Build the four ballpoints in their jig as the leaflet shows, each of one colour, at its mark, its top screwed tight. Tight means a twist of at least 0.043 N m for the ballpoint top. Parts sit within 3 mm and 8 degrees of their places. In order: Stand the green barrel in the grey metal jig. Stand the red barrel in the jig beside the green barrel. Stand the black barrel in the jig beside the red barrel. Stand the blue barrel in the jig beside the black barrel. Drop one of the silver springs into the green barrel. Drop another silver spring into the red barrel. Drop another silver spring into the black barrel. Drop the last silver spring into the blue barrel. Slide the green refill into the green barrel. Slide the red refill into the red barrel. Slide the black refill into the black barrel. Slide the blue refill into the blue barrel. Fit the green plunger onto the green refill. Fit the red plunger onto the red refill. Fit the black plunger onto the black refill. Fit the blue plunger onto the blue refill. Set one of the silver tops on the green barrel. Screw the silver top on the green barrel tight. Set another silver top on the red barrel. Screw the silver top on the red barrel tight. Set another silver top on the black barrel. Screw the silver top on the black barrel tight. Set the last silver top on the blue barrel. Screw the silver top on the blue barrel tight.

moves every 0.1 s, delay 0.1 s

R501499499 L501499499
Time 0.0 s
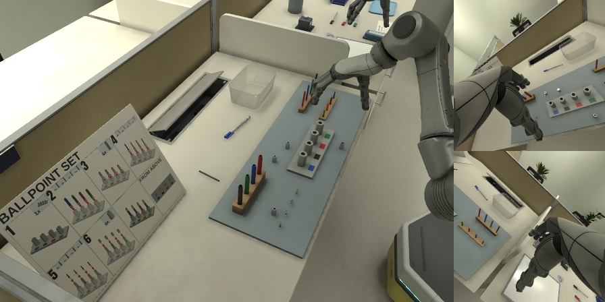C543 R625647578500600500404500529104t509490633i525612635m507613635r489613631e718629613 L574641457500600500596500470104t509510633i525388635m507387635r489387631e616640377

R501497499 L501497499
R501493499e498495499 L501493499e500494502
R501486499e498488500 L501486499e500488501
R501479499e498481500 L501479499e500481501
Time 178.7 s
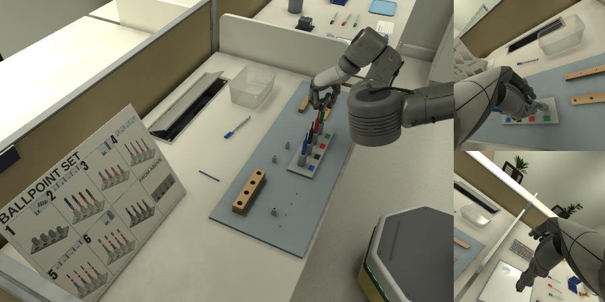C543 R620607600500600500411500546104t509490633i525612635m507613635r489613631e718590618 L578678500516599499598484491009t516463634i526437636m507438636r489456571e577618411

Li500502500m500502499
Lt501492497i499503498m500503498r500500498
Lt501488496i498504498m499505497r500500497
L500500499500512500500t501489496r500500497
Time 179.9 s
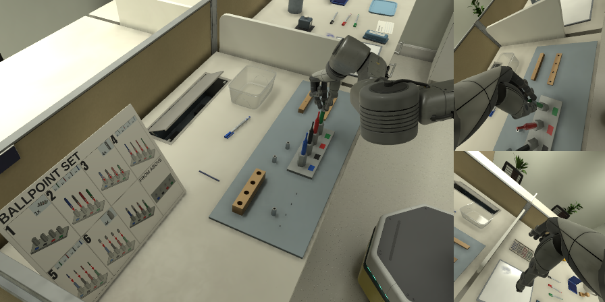C543 R620607600500600500411500546104t509490633i525612635m507613635r489613631e718589618 L578678501504599484527483405003t517460634i526440635m506442635r489455563e576604398

L501499499501553499500t500491497m501503498r500499499
L501499499500553499500t500491497r500499499
L502499499500554499500t500491498i498506498m500503499
L502499498500556499500t500491498
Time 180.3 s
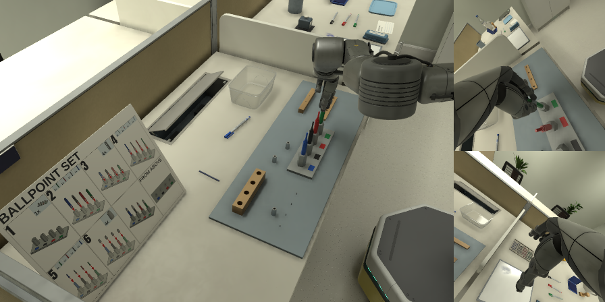C543 R620607600500600500411500546104t509490633i525612635m507613635r489613631e718589618 L577678500492599486454484413004t517460634i526440635m507441635r489454560e575595404

L502499498500558499500t500491498
L502499498499558499500t500491497e499510539
L501499497499558500500t499491497
L501499497499557500500t499491497e501503540
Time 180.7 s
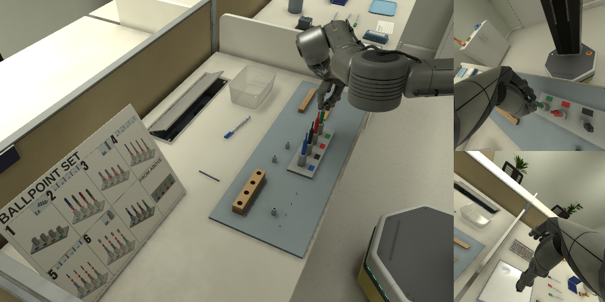C543 R620607600500600500411500546104t509490633i525612635m507613635r489613631e718589618 L578678500485599497405485472003t517460634i525439636m506442635r489454560e574599416

L501499497499557500500t499491497
L501499497499558500500t499491497m501501499e504500535
L500499497499558501500t499491497
L500499497499551501500t499491497i499508497m500499500
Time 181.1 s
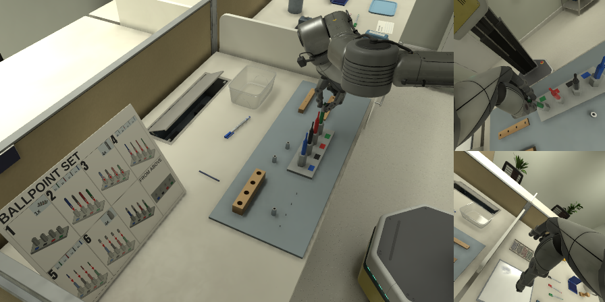C543 R620607600500600500411500546104t509490633i525612635m507613635r489613631e718590618 L578678500487599509414485549003t517460634i525439636m506444634r489454560e574600429

L500500497499531501500t499491497
L500499498t499491497m500497502
Lt499491497
Lt499491497
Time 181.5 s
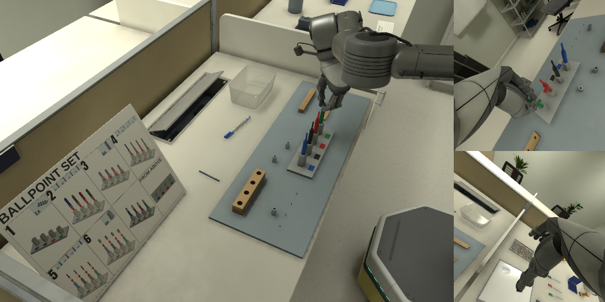C543 R620608600500600500411500546104t509490633i525612635m507613635r489613631e718589618 L578678500492599513447485583002t517460634i526439635m506444634r489454560e575600434

Lt499494498i499505498m500499500
Lt500499500i500501500m500500499
L500499498500501500500t500501500i500499500
Lm500499500
